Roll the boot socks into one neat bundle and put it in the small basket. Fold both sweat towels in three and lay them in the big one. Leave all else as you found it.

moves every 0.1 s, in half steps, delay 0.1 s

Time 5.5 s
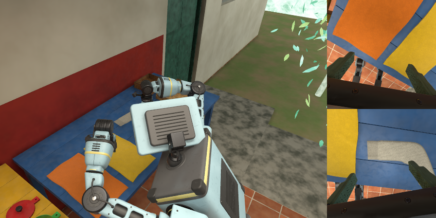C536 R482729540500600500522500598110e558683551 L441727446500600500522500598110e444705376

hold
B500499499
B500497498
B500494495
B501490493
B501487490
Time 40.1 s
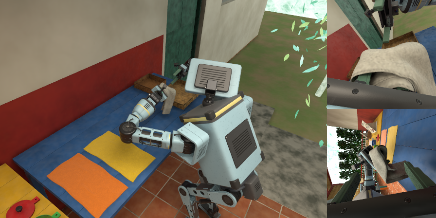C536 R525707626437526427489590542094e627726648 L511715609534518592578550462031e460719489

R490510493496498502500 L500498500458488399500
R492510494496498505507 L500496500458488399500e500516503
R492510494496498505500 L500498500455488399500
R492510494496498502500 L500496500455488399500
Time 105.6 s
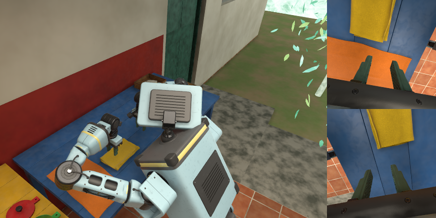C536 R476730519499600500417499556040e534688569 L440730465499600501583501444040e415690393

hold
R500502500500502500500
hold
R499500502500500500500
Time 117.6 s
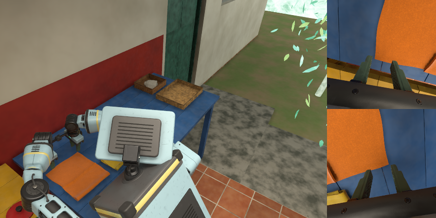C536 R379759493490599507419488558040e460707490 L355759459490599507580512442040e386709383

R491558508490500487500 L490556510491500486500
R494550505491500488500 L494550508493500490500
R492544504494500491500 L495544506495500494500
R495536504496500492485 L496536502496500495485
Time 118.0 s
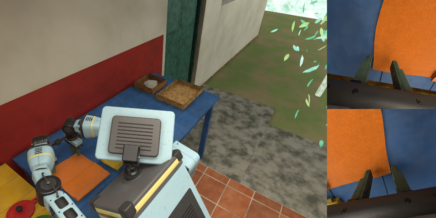C536 R377771494499600500419499558040e452717480 L353771461500600501581501441040e394717395

R502520497 L502520497495500496500
R506504495500502497490 L508506493495500496490
R508504496500502500490 L510504493497500498490
R508504493500500500490 L510504493498500499490
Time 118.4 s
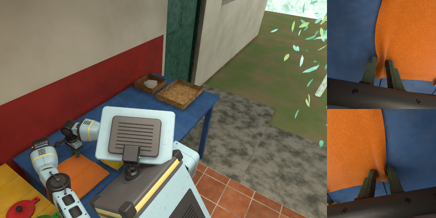C536 R378774494503600498419503559018e452718479 L354774460503600498581496441016e396719397

R505504496500500500495 L505504494500500500495
R501504498
L500504500
R500504500500500500495 L500504500500500500495
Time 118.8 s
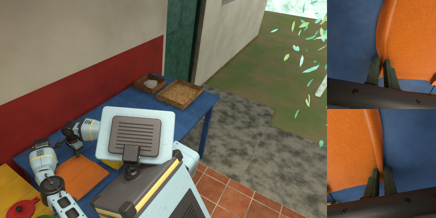C536 R378774493503600498419503559010e453718481 L355774459503600498581497441011e393718394

R500504500500500500495 L500504500500500500495
hold
hold
hold
R499504502500500500490 L498506499498500499490
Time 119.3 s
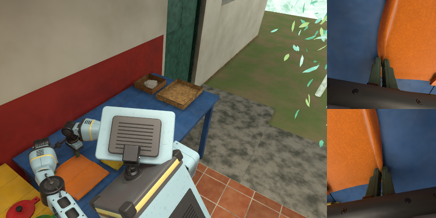C536 R378774493503600498419503558005e453718481 L355774459503600499581497441005e393718394

hold
hold
hold
hold
R508486496502500504500 L506486495502500504500
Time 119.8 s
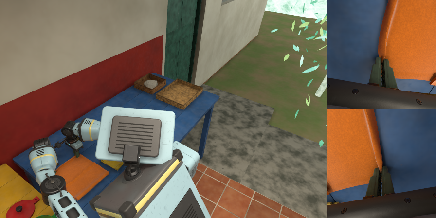C536 R378774493503600498419503558004e453718481 L355774459503600498581496441004e393719395

R516468489507500508500 L514468488506500509500e448462436
R522456487507500510500e545454561 L518454483507500510500
R529446482507500510500 L528448479507500510500
R537438477508502513500 L536442475510500513500
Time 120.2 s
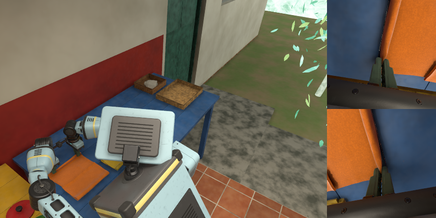C536 R382767490497600503419496558004e462709493 L358767457497600502581504441004e384710381

R544440471511502516500 L546444469512500514500
R548444466511500516500e555450541 L552446464511500516500
R553454462511500516500e551454533 L558454459511500516500
R557464460509500514500e551458528 L559464457511500516500
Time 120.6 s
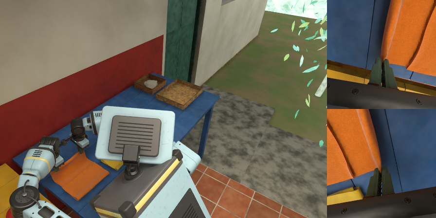C536 R391755484486598511420482558004e474699502 L368755450486598510580518442004e378701365

R559474457511500516500e548468526 L559474457512500514500
R561488455511500516500e540476520 L562486457512500514500
R561500455511500516500e535480516 L559498457511500516500
R562512457510500513500e529482512 L557510457509500514500
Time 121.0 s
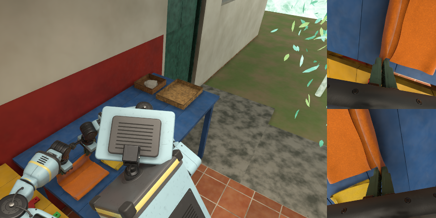C536 R404750474474595519423468556004e483693507 L381751441475595519577532445004e377696354

R559522457509500514500 L553524459509500514500
R555532459511500516500 L551534461511500516500e499496484
R549542464511500516500 L549544464511500516500
R543550469512500514500 L548548466511500516500
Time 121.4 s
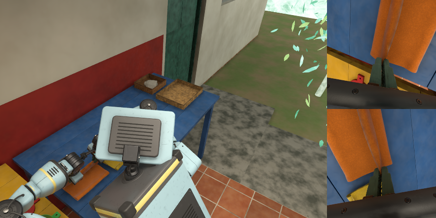C536 R417756465463589526428455552004e486692508 L393756432464590526573544448004e376695351

R536556472512500514500 L542554471511500516500
R531560476511500516516 L534558475511500516516
R522542484507500510500 L523542482507500510500
R509518494504500505500 L510518493504500505500
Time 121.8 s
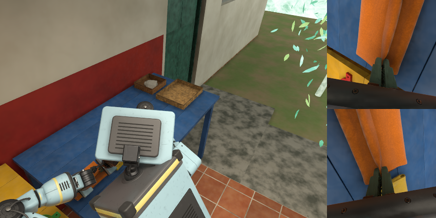C536 R424768459454583533433444548013e480697507 L401768426455583533567556451012e375700354

hold
hold
R500500500
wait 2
R516498489492500487504 L516496489491500488505
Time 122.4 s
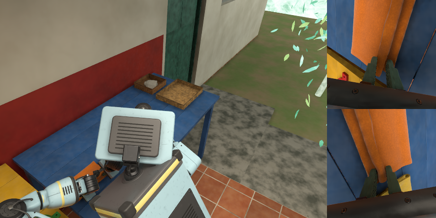C536 R425768459453582534434442548020e480697507 L402769425454582534567557452020e375701355

R533494479484500475508 L531492478482500477508e501484488
R529482482480500473500e521484508 L527484480480500473500e502480484
R516474492481500476511e524480508 L514474488482500474512
R498462503484500478500e523484510 L497460500484500478500
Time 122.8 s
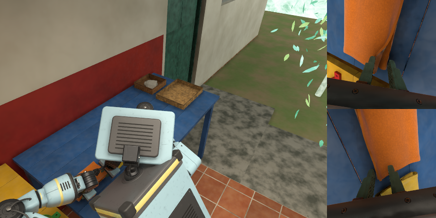C536 R430766456467591524426459553035e484694508 L407766422467591524574540446035e376697352

R487452510486500482512e520488507 L483452510487500480511
R481444516486500482500e516488505 L476446515489500482500
R481446516488500483500e510486500 L475448514488500483500
R489466512493500490500 L484468508
